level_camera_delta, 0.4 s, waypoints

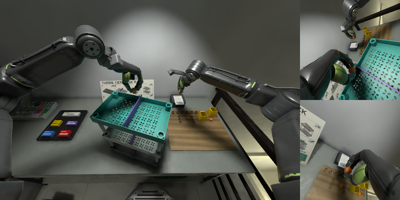R 196 396 512, 0 100 0, 13 0 99, 17, tips 15 30 124, 24 61 125, 6 62 125, -10 42 56, -22 42 51. L -72 267 359, 0 100 0, -76 0 -65, 16, tips 16 -33 123, 24 -63 125, 6 -65 126, -10 -43 56, -22 -41 51. Base. Head 0 43. Camera 689, 0 68 73, 100 0 0

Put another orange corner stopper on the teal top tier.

R491440498500465501485t501512497i499493498m500493497r500501499l501500500 L485501497500510500484t501487496i498507498m500506498r500500500l501501501 B500500500 E501500
